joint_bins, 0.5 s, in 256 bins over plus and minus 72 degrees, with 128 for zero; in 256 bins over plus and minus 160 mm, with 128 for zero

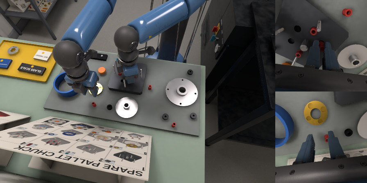R joints 2 32 58 0 -90 -7, 622 -231 79, 0 0 -100, -9 100 0, 32. L joints -37 31 57 0 -88 -24, 510 -103 63, 0 0 -100, 87 50 0, 13. Torso joints 811. Base. Camera 853 40 659, -44 -14 -89, -29 96 -1

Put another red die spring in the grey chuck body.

128 128 128 128 128 128 87 128 128 127 128 129 128 0 128 128 128 128
